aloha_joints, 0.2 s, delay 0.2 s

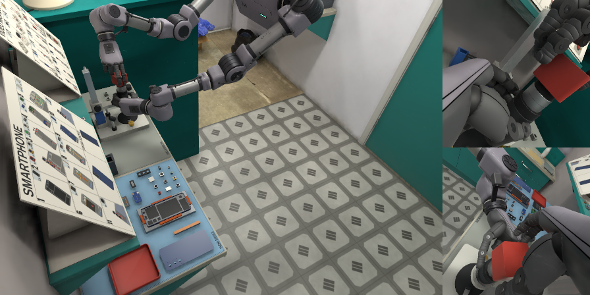R joints 51 -2 68 34 -105 -63, 644 -152 1099, 3 -2 -100, 21 98 -2, 78, tips 15 2 125, 25 98 125, 5 92 126, -11 40 65, -27 37 58. L joints 42 -17 40 71 -46 -10, 648 -146 1007, -12 -97 -23, -99 13 -3, 37, tips 15 -22 124, 23 -74 125, 5 -74 125, -12 -43 56, -28 -40 51. Torso joints 569. Base. Camera 977 945 1857, -43 -53 -73, -81 59 5
[0.725, -0.290, 0.695, 1.242, -0.810, -0.176, 0.39, 0.015, -0.022, 0.124, 0.023, -0.074, 0.125, 0.005, -0.074, 0.125, -0.012, -0.043, 0.056, -0.028, -0.040, 0.051, 0.898, -0.044, 1.192, 0.594, -1.833, -1.105, 0.81, 0.015, 0.002, 0.125, 0.025, 0.098, 0.125, 0.005, 0.092, 0.126, -0.011, 0.040, 0.065, -0.027, 0.037, 0.058, 0.569, 0.000, 0.000, 0.000]

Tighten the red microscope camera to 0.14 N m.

[0.727, -0.290, 0.692, 1.243, -0.811, -0.176, 0.24, 0.019, -0.051, 0.115, 0.024, -0.061, 0.122, 0.003, -0.058, 0.120, -0.012, -0.043, 0.056, -0.028, -0.040, 0.051, 1.136, -0.045, 0.726, 0.634, -1.927, -1.604, 0.65, 0.015, 0.010, 0.125, 0.024, 0.086, 0.125, 0.005, 0.084, 0.126, -0.011, 0.040, 0.065, -0.027, 0.037, 0.059, 0.569, 0.000, 0.000, 0.000]
